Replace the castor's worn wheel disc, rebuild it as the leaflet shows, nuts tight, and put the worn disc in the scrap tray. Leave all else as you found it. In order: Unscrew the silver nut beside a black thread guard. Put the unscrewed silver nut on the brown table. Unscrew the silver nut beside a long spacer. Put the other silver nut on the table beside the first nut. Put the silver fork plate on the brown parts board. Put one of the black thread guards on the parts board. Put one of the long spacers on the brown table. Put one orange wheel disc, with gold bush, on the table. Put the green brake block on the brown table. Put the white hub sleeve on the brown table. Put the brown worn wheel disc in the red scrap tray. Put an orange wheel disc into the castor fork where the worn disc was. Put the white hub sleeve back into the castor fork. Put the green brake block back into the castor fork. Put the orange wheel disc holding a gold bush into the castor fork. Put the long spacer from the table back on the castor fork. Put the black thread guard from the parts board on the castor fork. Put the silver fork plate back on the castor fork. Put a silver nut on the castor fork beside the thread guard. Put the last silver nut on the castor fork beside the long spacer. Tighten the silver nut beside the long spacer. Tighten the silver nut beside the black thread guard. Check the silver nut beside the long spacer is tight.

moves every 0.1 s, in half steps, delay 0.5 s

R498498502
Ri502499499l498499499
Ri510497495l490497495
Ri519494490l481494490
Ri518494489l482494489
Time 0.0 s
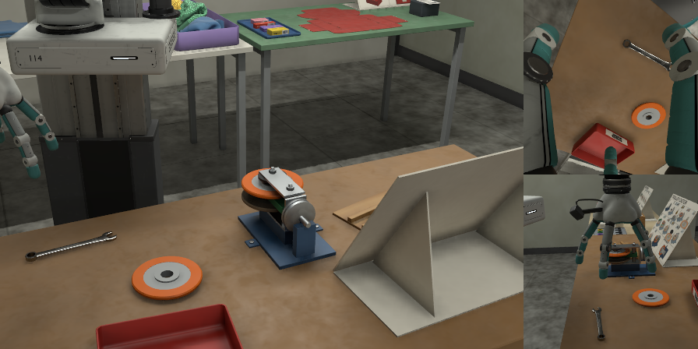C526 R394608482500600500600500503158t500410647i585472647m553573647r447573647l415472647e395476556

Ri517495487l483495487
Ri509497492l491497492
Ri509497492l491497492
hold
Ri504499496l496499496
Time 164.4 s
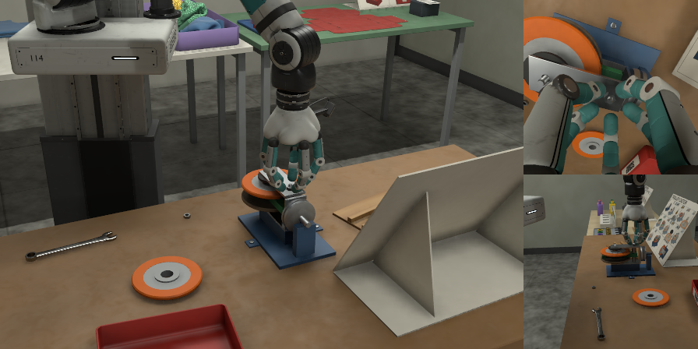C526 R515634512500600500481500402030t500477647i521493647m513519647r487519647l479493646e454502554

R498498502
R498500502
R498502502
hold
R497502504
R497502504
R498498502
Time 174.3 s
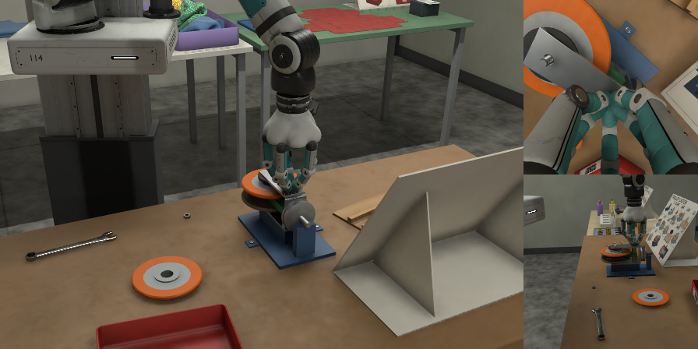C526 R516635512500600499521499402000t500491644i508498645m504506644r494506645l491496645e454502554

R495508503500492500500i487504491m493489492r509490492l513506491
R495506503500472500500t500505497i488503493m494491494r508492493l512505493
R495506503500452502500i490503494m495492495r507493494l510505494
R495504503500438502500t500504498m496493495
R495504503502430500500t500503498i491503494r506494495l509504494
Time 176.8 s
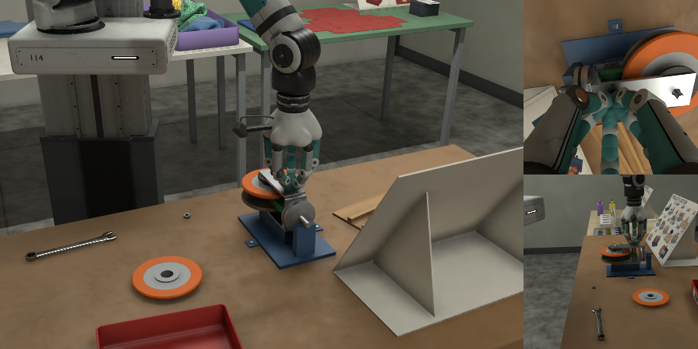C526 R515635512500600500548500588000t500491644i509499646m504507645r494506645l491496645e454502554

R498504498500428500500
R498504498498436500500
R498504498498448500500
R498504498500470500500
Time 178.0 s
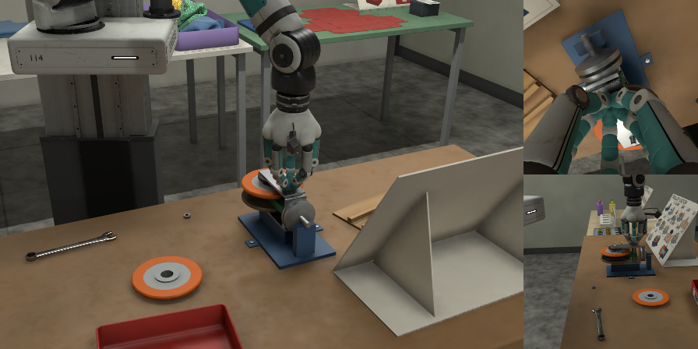C526 R515635512500600500443500582000t500492644i508499646m504507645r494506645l491497646e454502554

hold
hold
hold
Rr505495496
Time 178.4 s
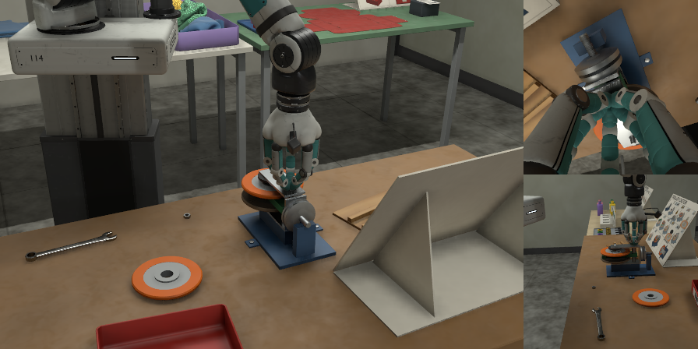C526 R515635512499600501443499582000t500492644i508499646m504507645r494506645l491497646e454502554

Rt500499500i496500497m499497498r503498498l504502497
Rt500492501i505497499m504504500r498505500l496499499
Rt500486503i513495501m509511502r493512502l488497501
Rt500486502i515496502m510513502r492513502l486496502
Rt500492501i511497502
hold
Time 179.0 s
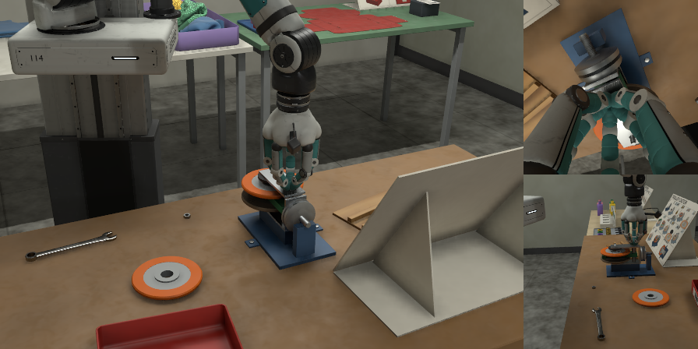C526 R515635512499600501443499582000t500491644i508498646m504507645r494506645l491497646e454502554

Ri502499500l498499500
Rr499501500
R498500502498516498500
R500502500498538498500
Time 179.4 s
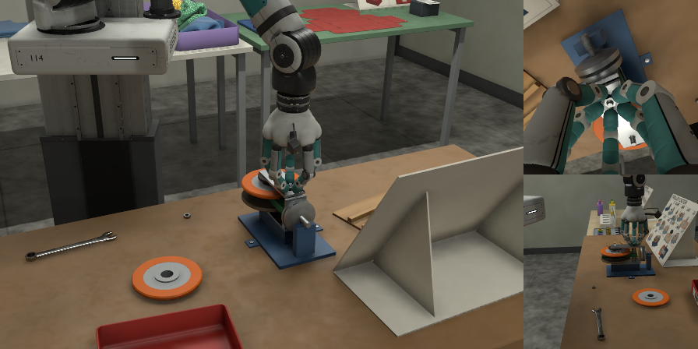C526 R515635512499600501443499582026t500477646i520494646m512517646r488516646l480494646e454502554

R500502500498566498500
R500500500500592500500
R498500502500604500500
R498500502500608500500
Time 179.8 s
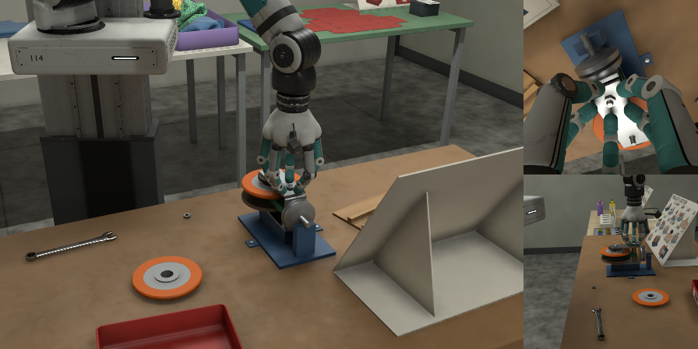C526 R515635512499600501444499583032t500476646i523493647m514520646r486519647l477492647e454502554

R497500504500608500500
R497500504500608500500m500501501
R499500506500608500500i498504499m500501501r499501501
R501500504500608500500i497506499
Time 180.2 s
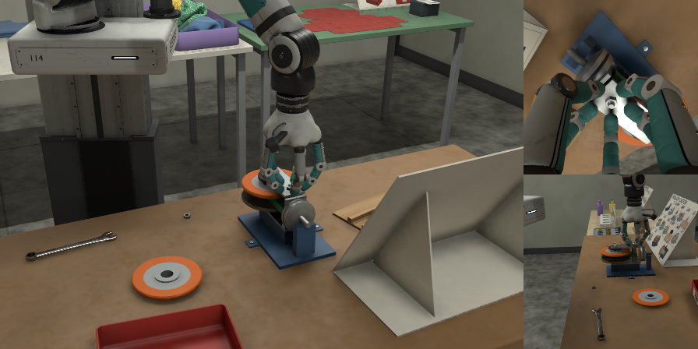C526 R516635512500600500495500600032t500476646i523492646m514519646r486519646l477493646e454502554

R501500504500608498500i497511498r498501501
R501498504500608498500i498516498
R503498505500608498500i500520499m500502501
R507498505500610498500i504524500
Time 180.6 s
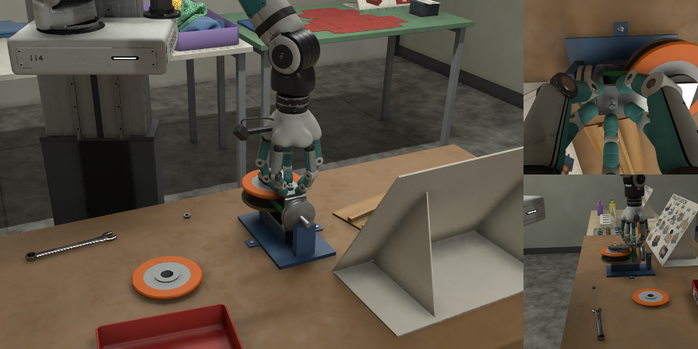C526 R515635511500600500568500573032t500475647i525486648m514519646r486519646l477492646e454502554

R505500505500610500500i504511500
R497500504502608500500i502498501m500500499r500500499l504500499
R496498501500608498500i501495501
R494498501500608498500r501500500l504501499
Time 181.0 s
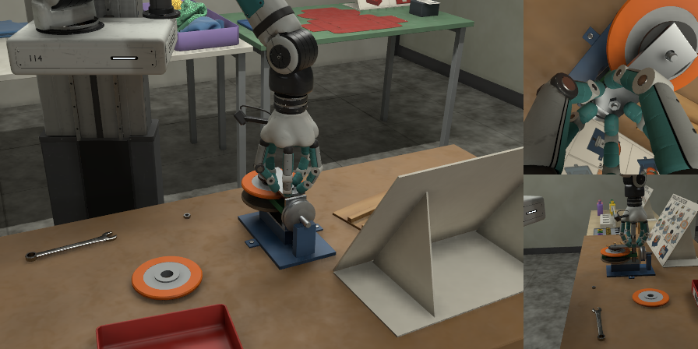C526 R514635511500600500600500503032t500476647i516476645m515519646r487520646l477492647e454502554

R496496501500608500500i501498500m497498499l503501499
R498496502500608500500
R497498504500608500500
R497498504500608498500l505497498
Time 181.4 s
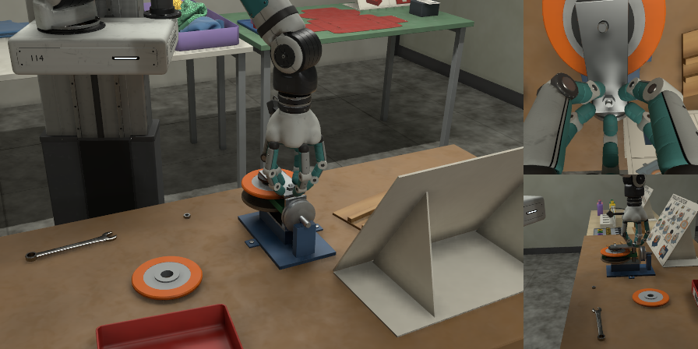C526 R516635512500600500572500430034t500476646i522495646m516521647r485520647l475492647e454502554

R499498504500608498500
R498496502500608500500l500499500
R498498502500608500500
R497498504500608500500m501500500l498500501
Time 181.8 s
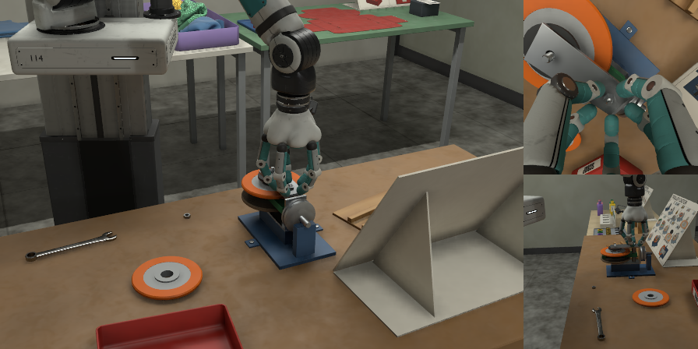C526 R515635511500600499500499400033t500476646i523492646m514520646r486521647l473497647e454502554

R497498504500608498500
R497498504500606498500
R498498502500592500500
R500498502500570500500
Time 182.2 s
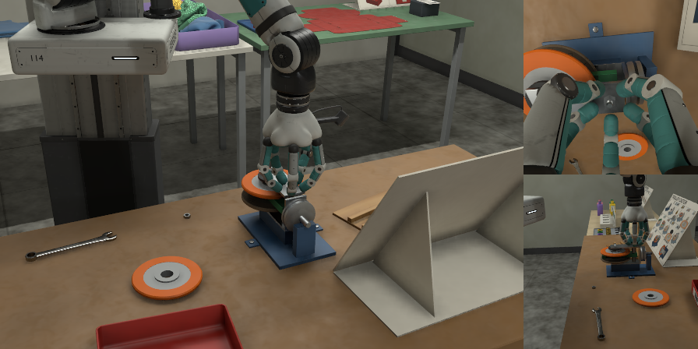C526 R515635512500600500428500431032t500476646i523492646m514519646r486520647l478492646e454502554

R500498502498540500500
R498498502498516500500
hold
Rr499499500
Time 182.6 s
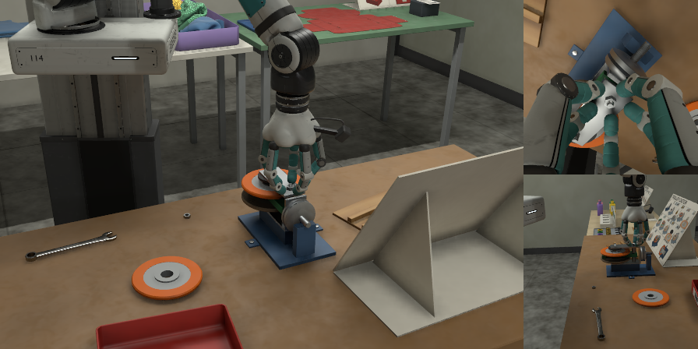C526 R515635512500600500400500502032t500476646i523492646m515519646r486520647l477493647e454502554

Rr500499500l501500500
Rt500504500i497501500m498498500r502496500l504501500
Rt500505500i496502500m497497500r503496500l505502500
Rt500505500m497497500r503496500l505502500
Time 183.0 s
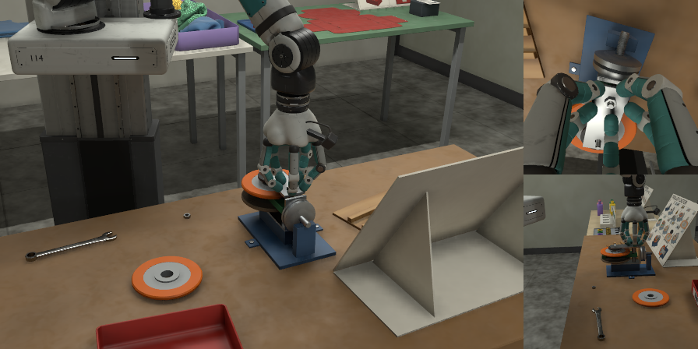C526 R516635512500600500404500528032t500476646i523492646m515519646r486520647l477492647e454502554

Rt500505500i496502500m497496500r503496500l505502500
Rt500505500i496501500m497496500r503496500l505502500
Rt500505500i496501500m497496500r503496500l505502500
Rt500505500i495501500m497496500r503495500l506502500
Rt500505500i495501500m497496500r503495500l506501500
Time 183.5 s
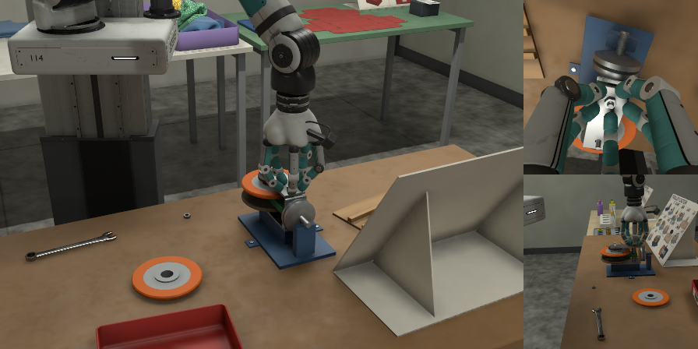C526 R516635512500600500404500528024t500481646i520494646m512517646r488516647l481494647e454502554

R498498502t500505500i495502500m497496500r500499499l504501499
R498500502t500500499i495502500m497496500r500500499l501500499
Ri495502500m500500499
R498502502t500503499i497501499m498497498r502497499l505501498
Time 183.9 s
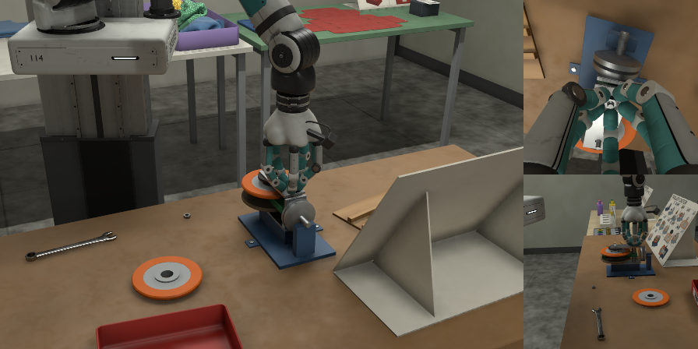C526 R516635512500600500404500528013t500487647i515495647m509513647r491512647l487496647e454502554

Rt500507497i493502495m495493495r505493496l510503495
Rt500508497i492502494m494491495r506492495l511503494
R498502502500484500500
R496504501500462500500
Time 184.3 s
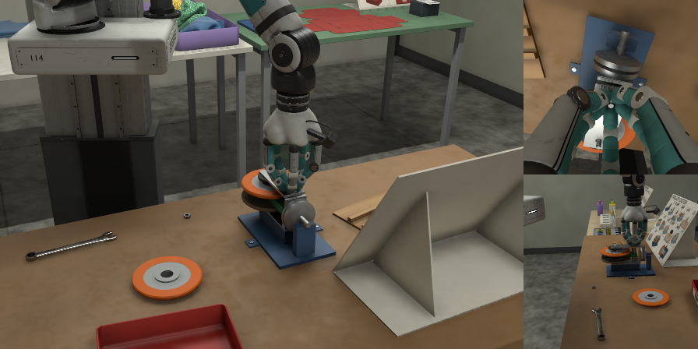C526 R516635512500600499404500528011t500487647i512496648m508511648r491512647l487496648e454502554

R496504501500444500500i495502497
R496504501500434502500i494501497r505495497
R496504501500428502500t500505497i493501496m495494496r506495496l508504496
R496504501500426500500
R496502501500428500500
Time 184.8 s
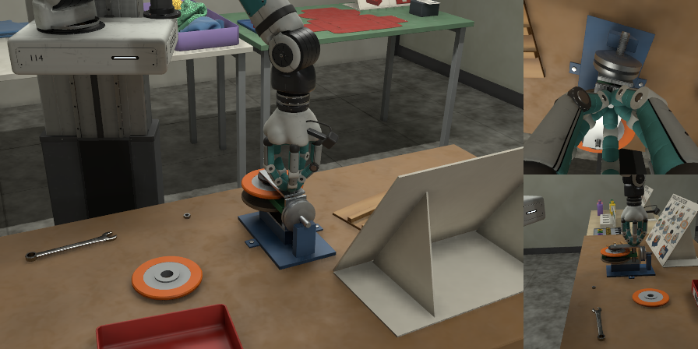C526 R516634512500600499402501520005t500491646i509498645m507509646r493509646l491497646e454502554

R496502501500428500500
R496502501500426500500
R496504501500426500500
R496502499500428500500
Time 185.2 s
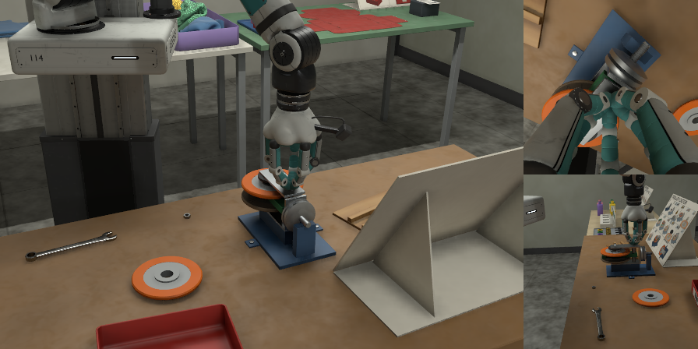C526 R516634512500600499404500471002t500493645i508498645m506508646r493507645l492496646e454501554

R496502499500428502500
R496502499500428502500
R496504499500426500500r505495496
R496504499500426500500
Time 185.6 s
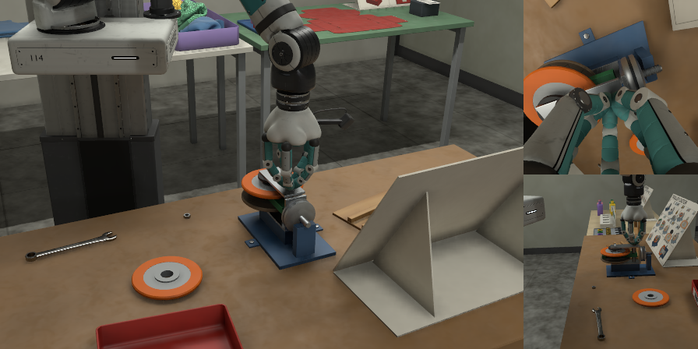C526 R516634512501600499432500427002t500493645i508498645m506508646r493508645l492496646e454501554

R496502499500428500500
R498502500500428500500
R498502500500428500500
R498502500498426500500
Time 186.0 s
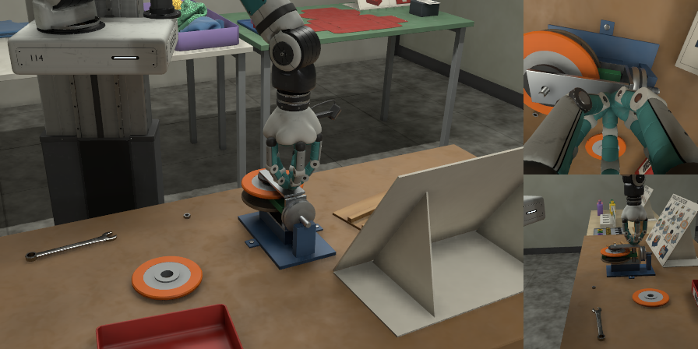C526 R516634512500600500478500402002t500492645i508498645m505507646r493507645l492496646e454501554

R498502500498426500500
R498502500500428500500
R498502500500428500500
R498502500500426500500
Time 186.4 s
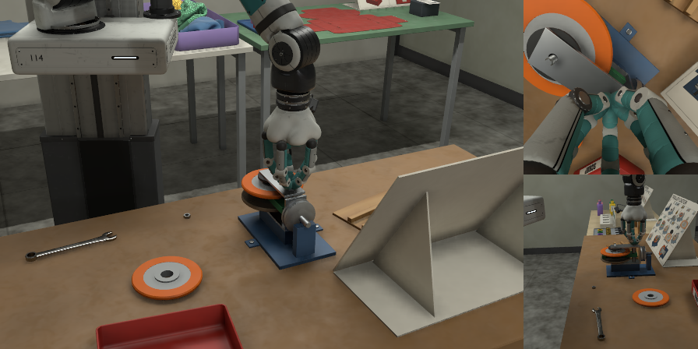C526 R515634512500600500531500405001t500492645i508498645m505507646r494507645l492496646e454502554

R498502500500426500500
R498502500500428500500
R498502500500428500500
R498502500500426500500
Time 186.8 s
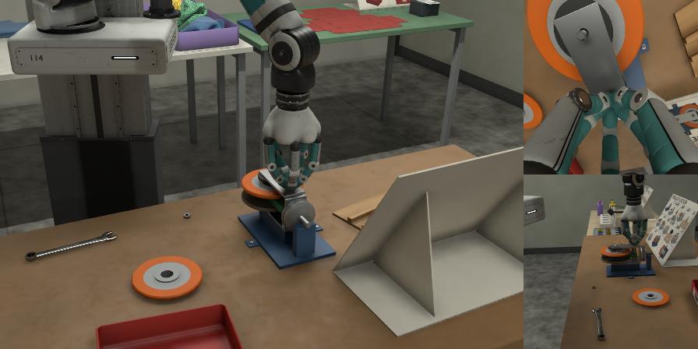C526 R515634512500600500575500434001t500493645i508498645m505507646r494507645l492496646e454501554

R498502500498426500500
R498502502498428500500
R498502502500428500500
R498502502500428500500
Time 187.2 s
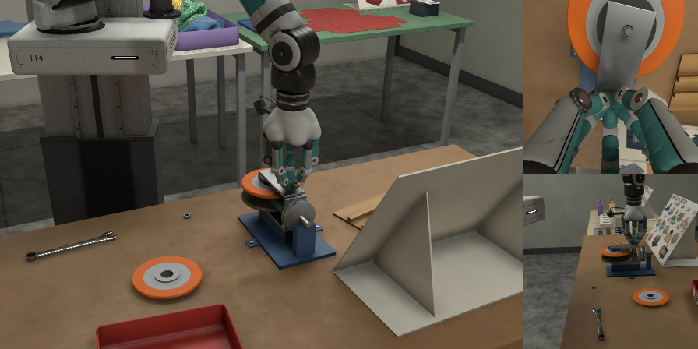C526 R515634512500600500598500481001t500493645i508498645m505507646r494507645l492496646e454502554

R498502502500428500500
R498502502500426500500
R498502502500426500500
R498504502500428500500
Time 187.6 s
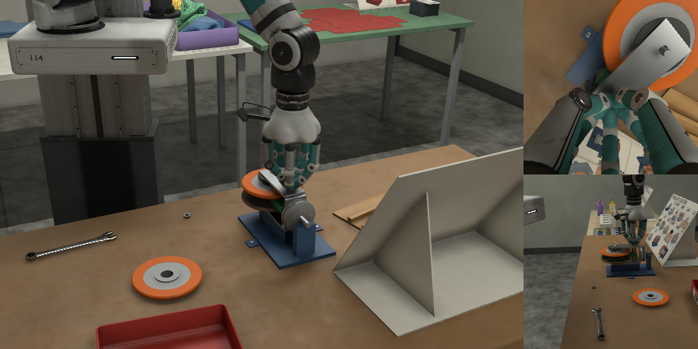C526 R515634512500600499594500534001t500493645i509498645m505508646r494507645l492496646e454501554

R498502502500428500500
R498502502500426500500
R498502502500426500500
R498502502500428500500
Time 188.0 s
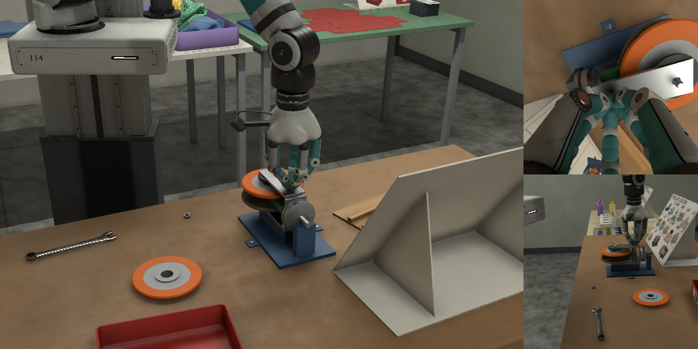C526 R515634512500600500564500577001t500493645i509498645m505508646r494507645l492497646e454501554

R498502502500428500500
R498502502500428500500
R498502502498432500500
R498502502498440500500
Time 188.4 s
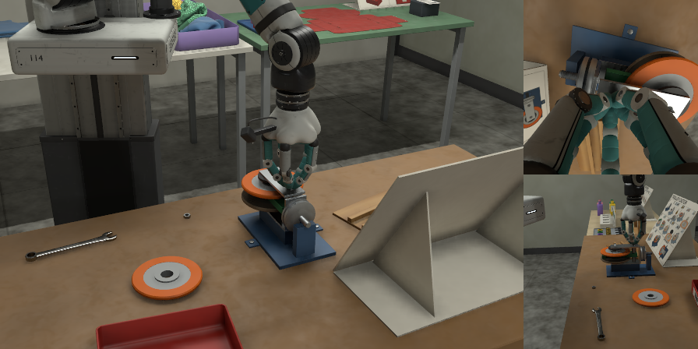C526 R515634512500600500515500599001t500493645i509498645m505508646r494507645l492497646e454501554

R498504502500460500500
R498504502500482500500
hold
hold
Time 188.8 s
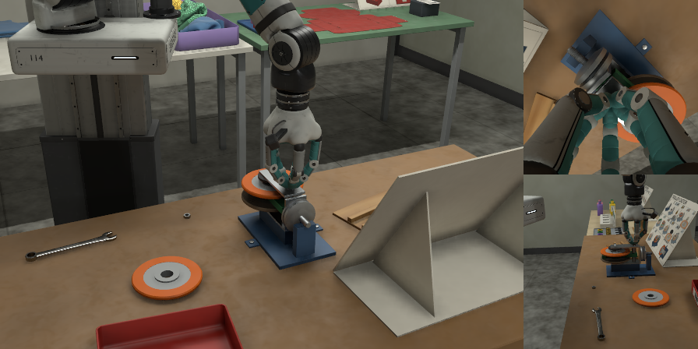C526 R515634512500600500464500593001t500493645i509498645m505508646r494507645l492497646e454501554

R498498502
hold
hold
hold
